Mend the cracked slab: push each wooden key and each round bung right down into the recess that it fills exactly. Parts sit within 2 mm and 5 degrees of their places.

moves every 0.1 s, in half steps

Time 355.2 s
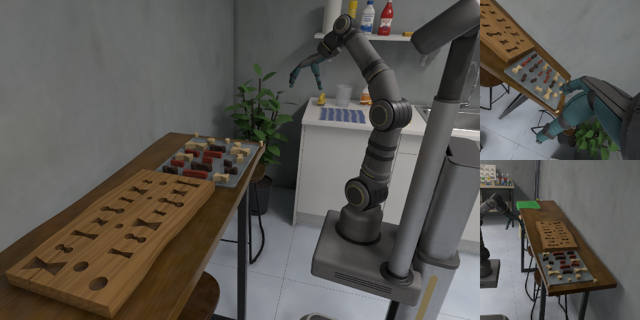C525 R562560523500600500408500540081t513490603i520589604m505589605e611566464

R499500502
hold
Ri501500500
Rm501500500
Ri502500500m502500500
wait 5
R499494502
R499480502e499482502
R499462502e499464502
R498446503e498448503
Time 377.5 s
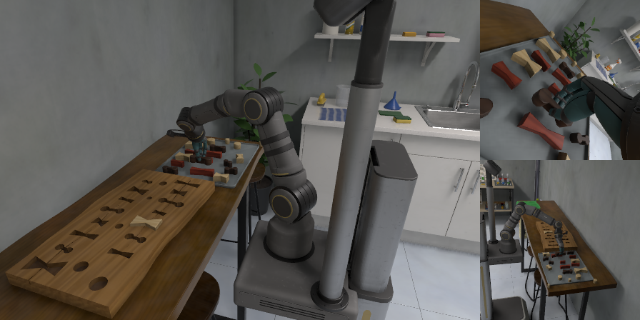C525 R468629524500600500531500595007t513529604i520549605m506549605e521557451

R476444386501506503500
R473468365501506503500
R471484357501506503500
R470494352501506503500
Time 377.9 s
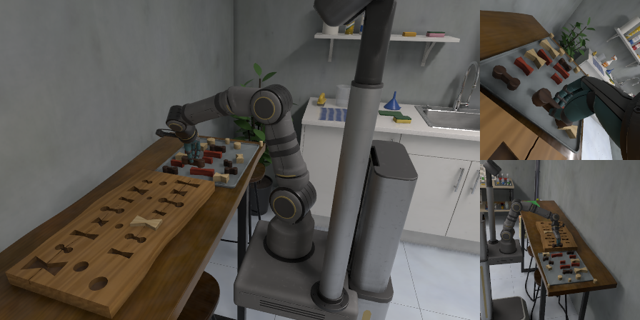C525 R464622504498600501534499594007t513529604i520549605m506549605e526553442

R467498348501506503500
R467500348501506503500
R469502349501506503500
R467504352500508504500
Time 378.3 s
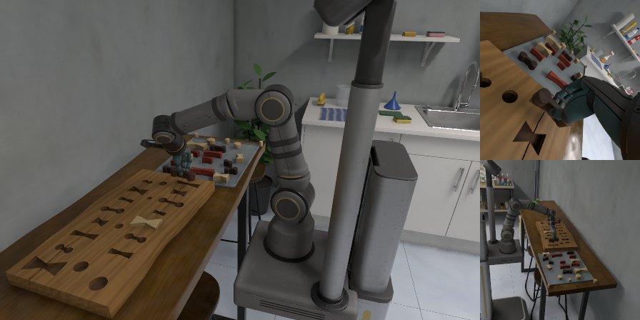C525 R458622478496600503537499593007t513530604i520549605m506549605e528552437

R465508356
R469514375499506502500
R477518404499504502500
R488516440
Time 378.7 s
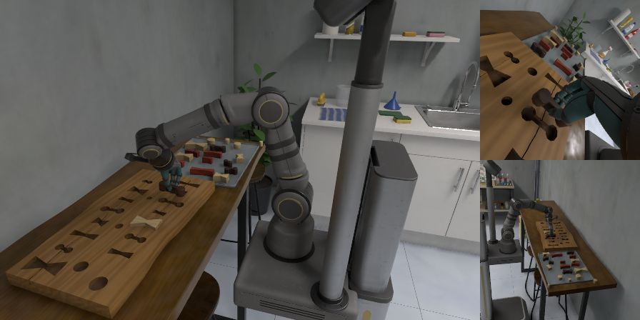C525 R453623460494600503540500592007t513530604i520549605m506549605e524553435

hold
R497504489
R499500497500500500500
hold
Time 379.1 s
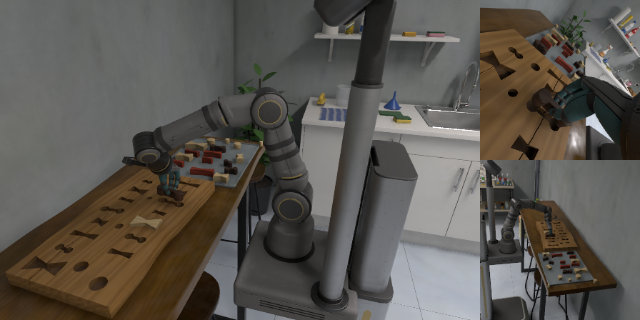C525 R453625456494600503540500592007t513530604i520549605m506549605e523554434

hold
R497516501500502500500
R497530498501504498500
R497532498
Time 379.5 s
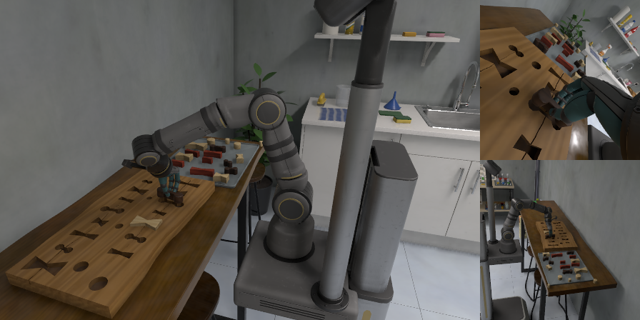C525 R453627455494600503541499591007t513530604i520549605m506549605e522554435

R498526499
R503514499
R504508500498500496500
R502508501495500492500
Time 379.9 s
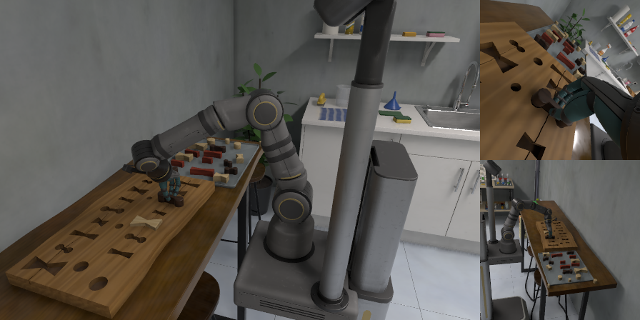C525 R453630455496600503542499591007t513530604i520549605m506549605e520554435

R499508502494500487500
R496508502
R497504501497500493500
hold
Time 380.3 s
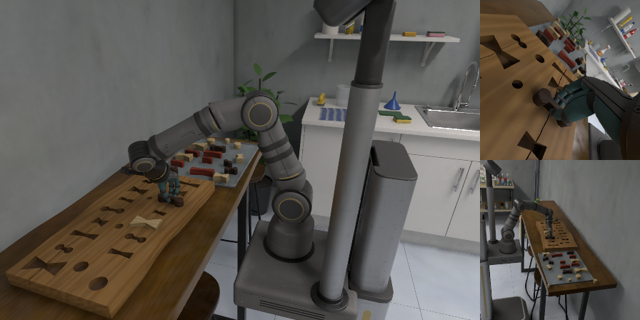C525 R453631455501600501542499591007t513530604i520549605m506549605e518555436

hold
hold
R499504502t501508498i499496499m499496498
R498508503t500499500i500499500m500499500
Ri500501500m500501500
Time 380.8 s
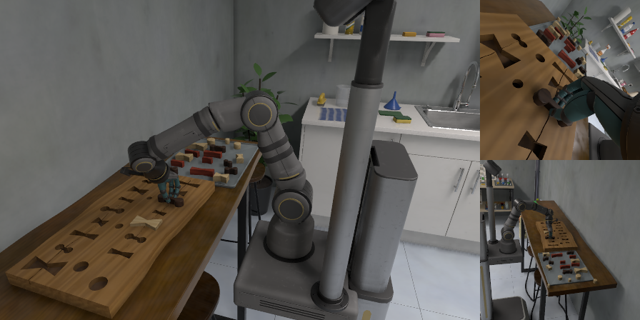C525 R453632455501600501542499591008t513529605i520549605m505549606e517556436

R499502502t500499500i500502500m500502500
R501484503t500499500i500503500m500503500
R503472507499500502500t500498500i500503500m500503500
R511474521t500494500i500505500m500506500
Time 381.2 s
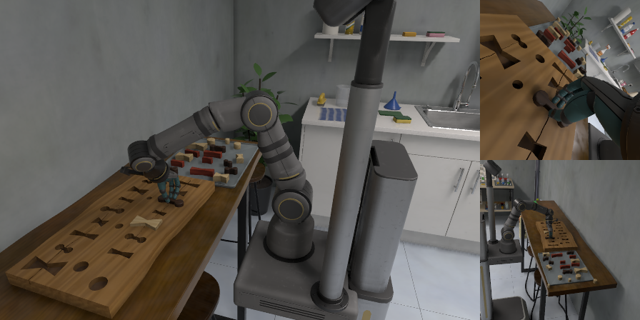C525 R453630455501600501542499591013t513527605i520552605m505552606e518555436

R516488531t500495500
R514504530
R509514520t500499500m500501500
Ri500501500
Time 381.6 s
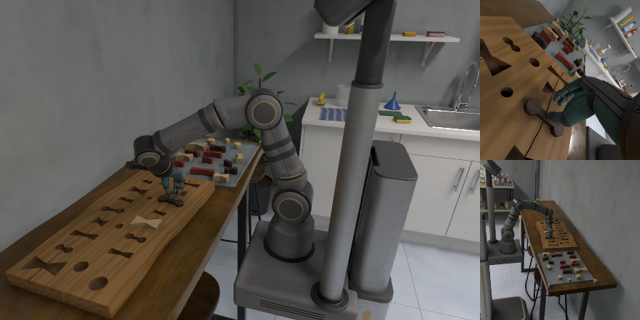C525 R455629459500600500542500591022t513522605i520556605m505557606e520555436

R500508504
hold
hold
R498488511t500498500i500502500m500502500
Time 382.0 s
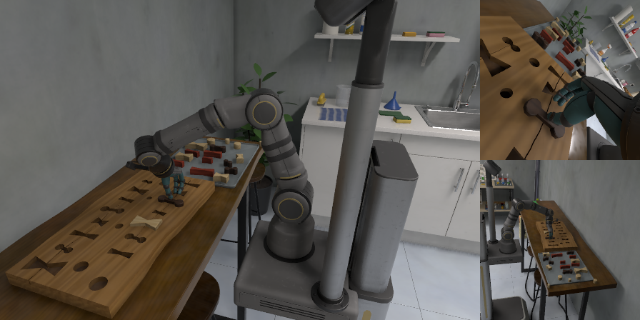C525 R455630459500600500542500591023t512521605i520557605m505557606e520554436

R494470525501498498500t501498500
R485462559501496498500
R475466593500494500500
R468478619500494500500
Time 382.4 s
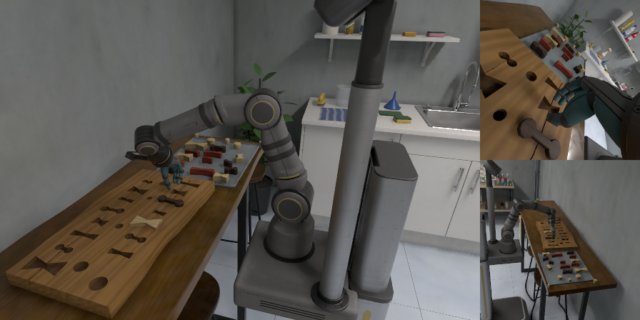C525 R452625469500600500540500592026t513520605i520558605m506559606e520555437

R466488634500492500500
R465492636502492501500e466522547
R465496636502492501500
R464500638502492501500
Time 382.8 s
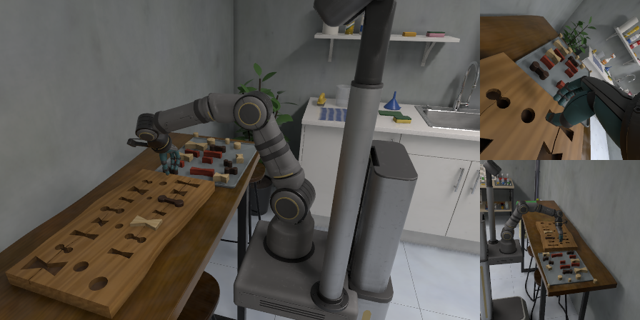C525 R446623490501600500536500593026t513520605i520558605m506559606e515558444

R463504639502492501500
R464514638502490501500
R466524627
R473538604502492501500
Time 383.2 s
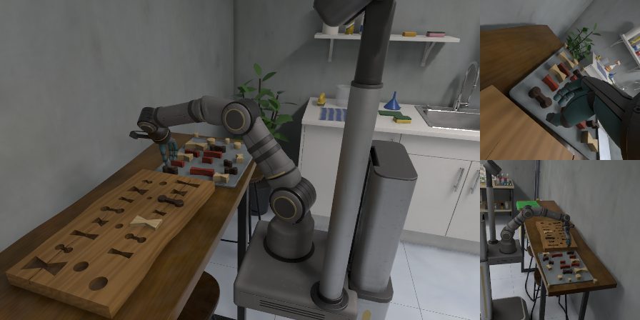C525 R441626511501600500532500595026t513520605i520558605m506559606e507565453

R481548573
R490540543
hold
hold
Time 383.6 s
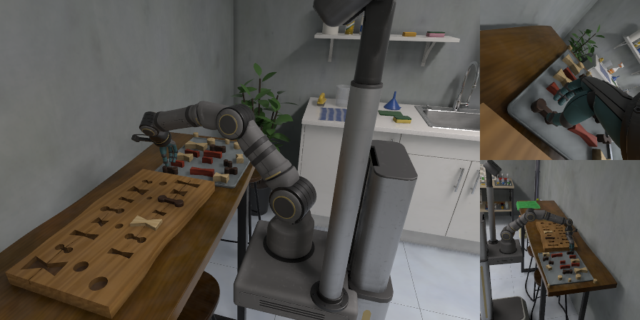C525 R439631518501600500530499595026t513520605i520558605m506559606e503570457

hold
hold
hold
R498522499t500504500i500497500m500496500
R498540499499498502500t500506500i500494500m500494500
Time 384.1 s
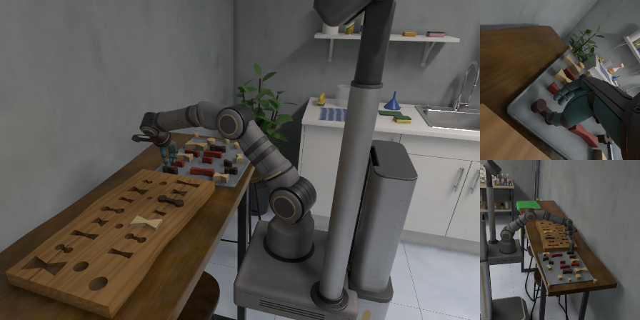C525 R439632518500600501530499595026t513520605i520558605m505558606e503570457

R498542499
R500528500t500505500i500494500m500494500
R500514500t500504500i500494500m500494500
Rt499504500i500495500
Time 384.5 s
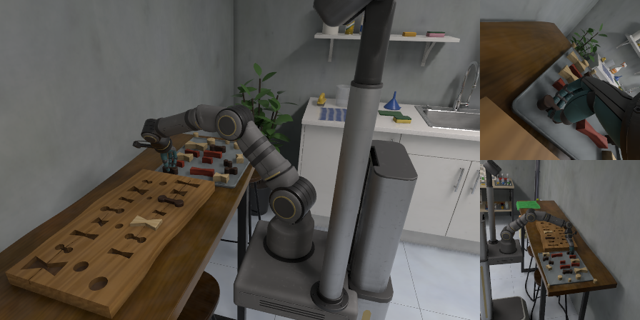C525 R439637518500600500529500596012t513526605i520551606m506551606e503571458

Rt499505500
Rt500503499i499498499m500497499
Rt501509497i499495498m499495497
Rt502514494i498492497m499492496
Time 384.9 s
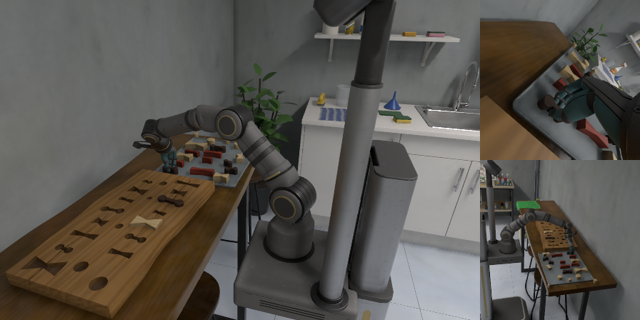C525 R439638518500600500529500596007t513528605i520548605m505548606e503571458

R500496500t502515494
R501482498t502515494i499492497m500492496
R500462496
R499434478t501514495
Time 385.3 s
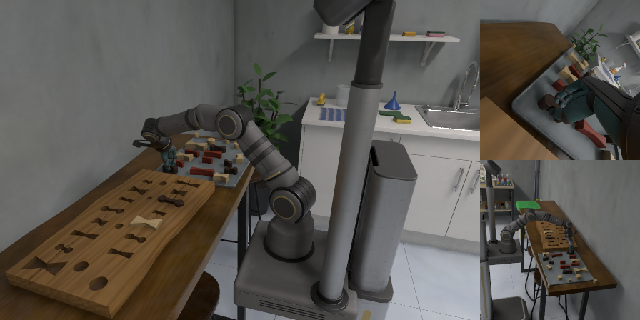C525 R439636518500600500529500596005t513530604i520547605m506548605e503570457

R499414457500502500500
R499420422
R500444390502504501500
R502468367501504503500
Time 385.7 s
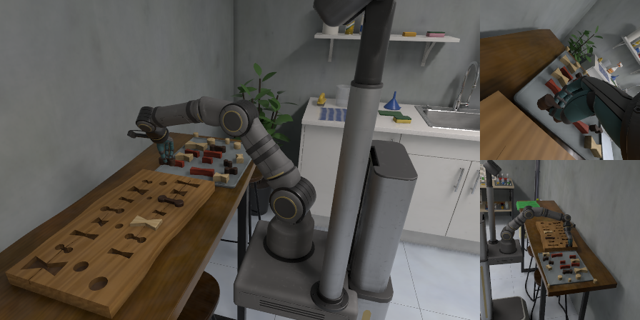C525 R439624508499600501530500595005t513530604i520547605m506547605e506565452

R502484357501506503500e528466451
R502492353e525472456
R502498353501504503500
R500500352501504503500
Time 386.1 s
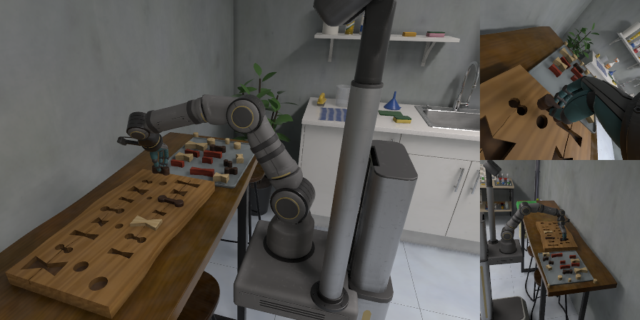C525 R439622485497600502532499595005t513530604i520547605m506547605e511560444

R500502352501506503500
R502500353501506503500
R504502354
R504498357501504503500
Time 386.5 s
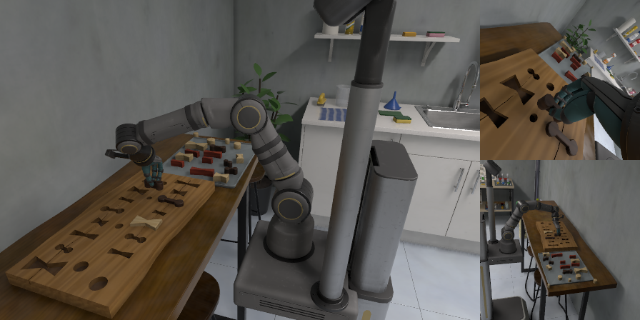C525 R439622461495600503535499594005t513530604i520547605m506547605e512558438

R504498357499504502500
R502498357501506503500
R500500356501506503500
R499502354501506503500
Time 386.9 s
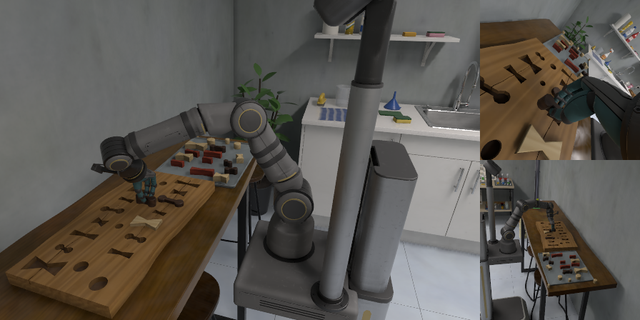C525 R439622438494600503538499593005t513530604i520547605m506547605e510559432

R498504355501504503500
R501510373
R500516401499502502500
R502514440499502502500e479518485
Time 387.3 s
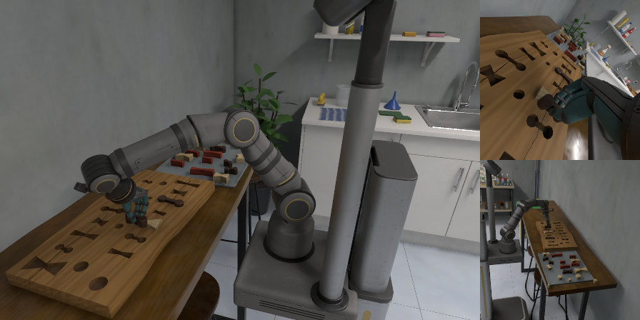C525 R439623417492600504539499592005t513530604i520547605m506547605e504563425

hold
R501504491
hold
hold
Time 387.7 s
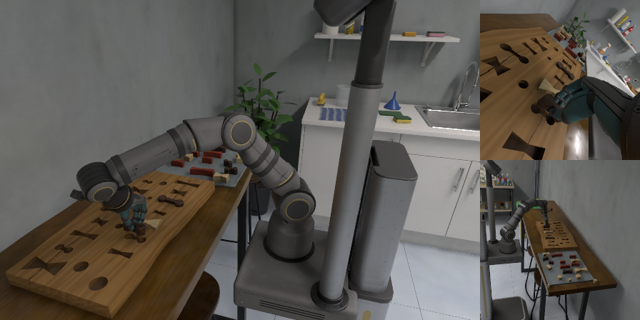C525 R439624413492600504540500592005t513530604i520547605m506547605e503565424

hold
R497516501505502496500
R494530499509504494500
R494534499509504494500
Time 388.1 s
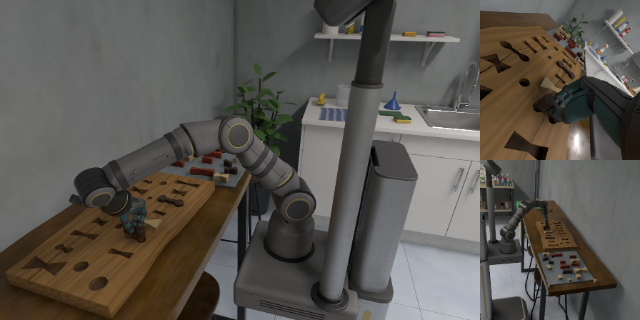C525 R439627412494600507541496591005t513530604i520547605m506547605e501566424

R496528502
R501516503
R503508502499500497500
R501506503496500491500t502515495
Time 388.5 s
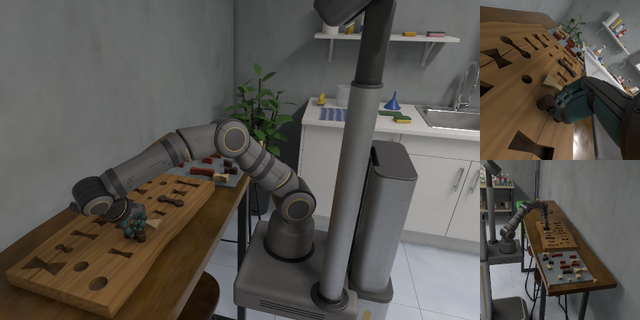C525 R439630413496600508541494591005t513530604i520547605m506547605e499568423

R497506505493500484500
R496506507492500486500
R497504505
hold
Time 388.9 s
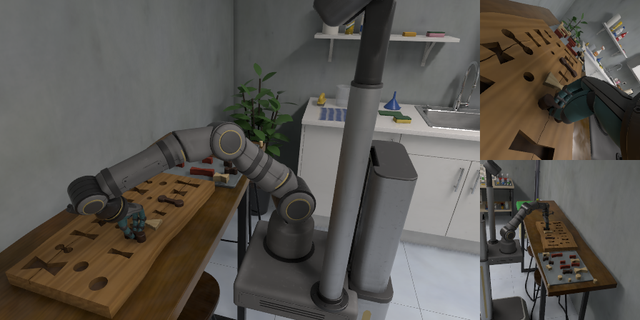C525 R438631413503600505541495591005t513530604i520547605m506547605e497570423

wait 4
R501498503
hold
hold
R501502503t501508498i499497499m499496498
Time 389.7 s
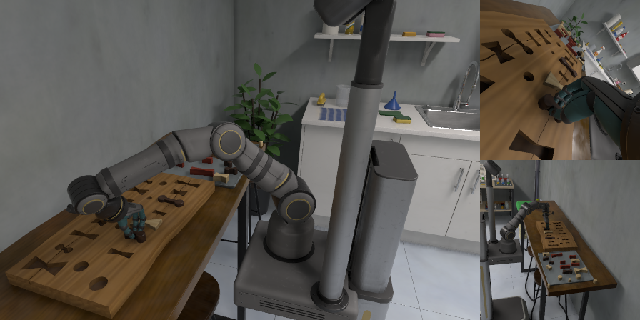C525 R438631413503600504541495591005t513530604i520547605m506547605e497570423

R501506503t501500500i500499500m500499500
R501504503t500499500i500501500m500501500
R501500503t500499500i500502500m500502500
R500484504496500502500t500499500i500503500m500503500
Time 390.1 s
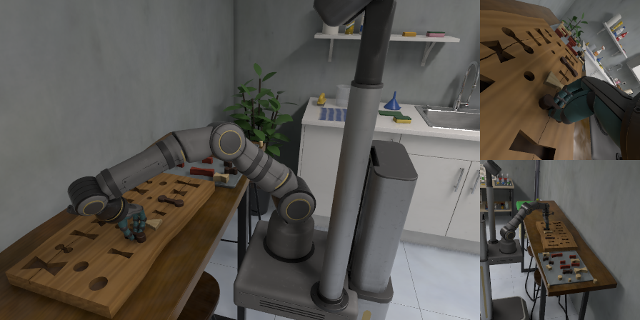C525 R438632413503600505541495591009t513527605i520548605m506549605e497570423

R502472508491500506500t500498500i500503500m500503500
R510476522t500494500i500507500m500507500
R515488533493500503500t500495500
R514504530t500497500m499504500
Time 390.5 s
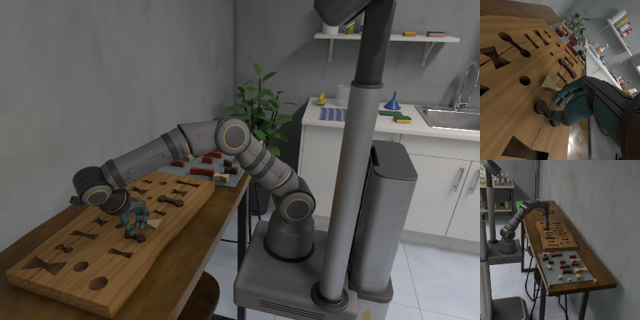C525 R439629415500600501541499591019t513523605i520554605m506555605e500567425

R509514520
R504514509
hold
Rt499501500
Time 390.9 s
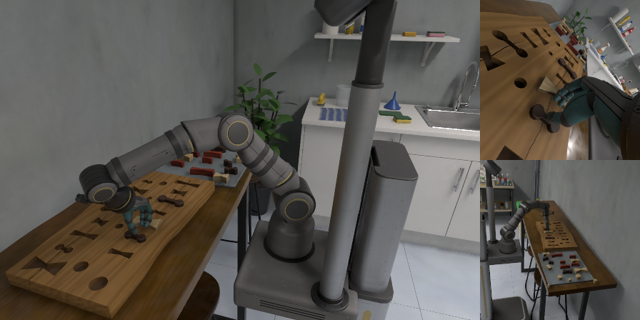C525 R440630417500600500541500591022t513522604i520556605m505556605e501565426

hold
hold
R503488514501498498500t499495500i500506500m500505500
R506468532t499494500
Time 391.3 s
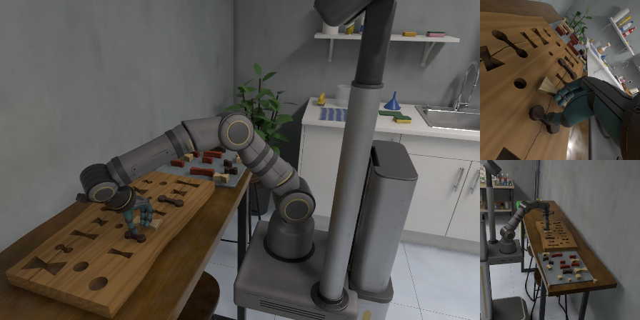C525 R440629418500600500541500591026t513520605i520558605m505558605e502565427

R514460568501494498500t499494500m500505500
R523464604500490500500t500498500
R530478629500488500500
R533488643500486500500
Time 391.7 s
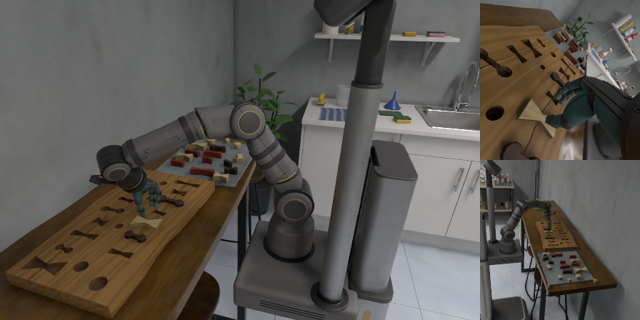C525 R444624434500600500536500593033t512516605i520562605m505562605e509560431

R537492645500486500500
R540494645502486501500
R542496644503486499500
R545500643503486499500
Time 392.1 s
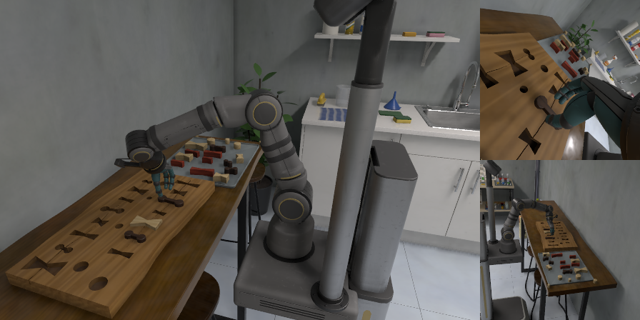C525 R449623454500600500530500596033t512516605i520562605m505562605e520555435

R548500643500486500500
R549500641500486500500
R552500640500486500500
R554502637500486500500
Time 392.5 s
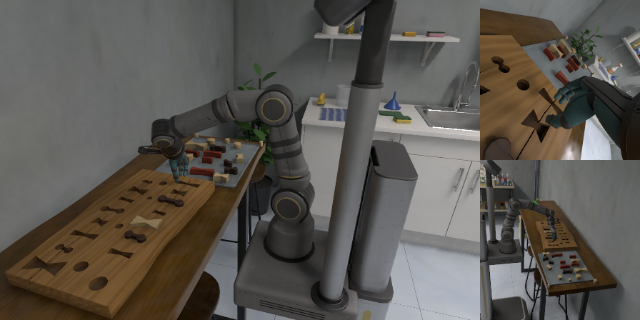C525 R458624479500600500521500598033t512516605i520562605m505562605e528552437

R557502636500486500500
R560500638502484501500
R564498636502484501500
R567498635502484501500
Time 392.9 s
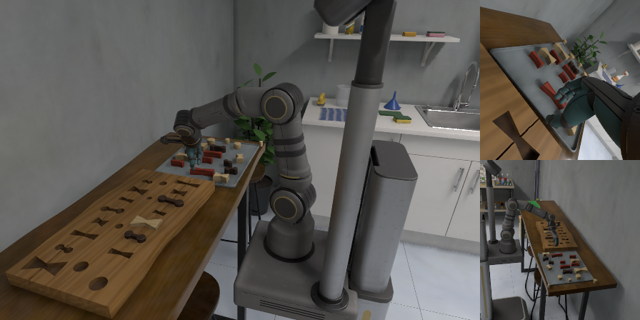C525 R467624500500600500513500599033t512516605i520562605m505562605e532552438

R570498633502486501500
R573500633503486499500
R577500630503486499500
R579502627500486500500
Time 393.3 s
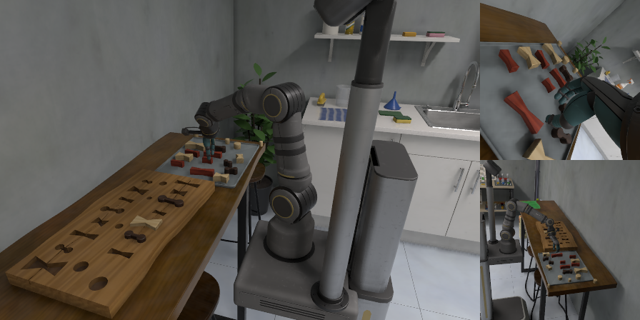C525 R479624521500600500505500600033t512516605i520562605m505562605e533552441

R580500625500484500500
R583500624502484501500
R586500624503484499500
R589500621503486499500
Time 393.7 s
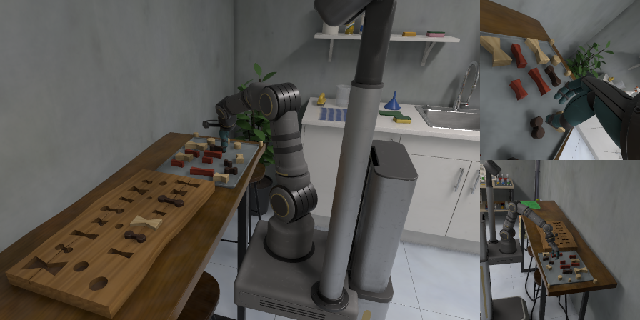C525 R490624538500600499497501600033t512516605i520562605m505562605e532553448

R590500620503486499500e509522569
R590498620502486501500
R593500616502484501500
R592500614502484501500
